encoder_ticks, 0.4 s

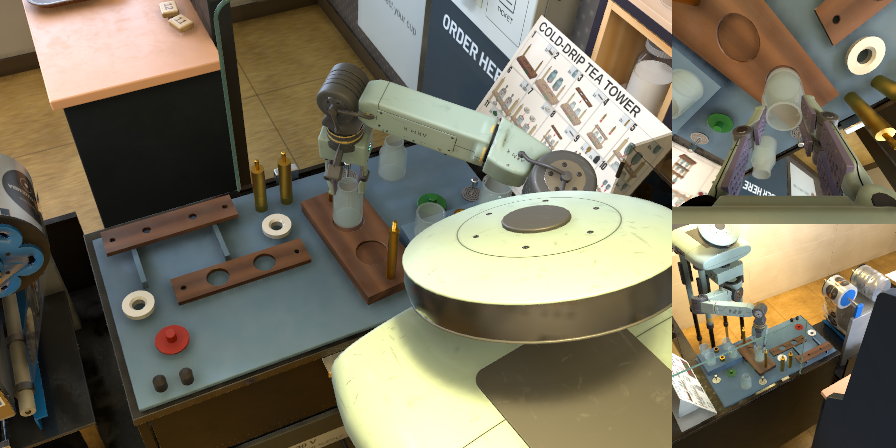R joints 72 110 -77 105 -77 95 -97, 695 -155 141, 12 -13 -98, 74 67 0, 38. Torso joints 618. Base. Camera -127 382 1111, 57 -35 -74, -53 -85 0
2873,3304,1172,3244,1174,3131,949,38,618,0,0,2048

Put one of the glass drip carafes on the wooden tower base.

2880,3298,1166,3256,1162,3122,951,30,618,0,0,2048
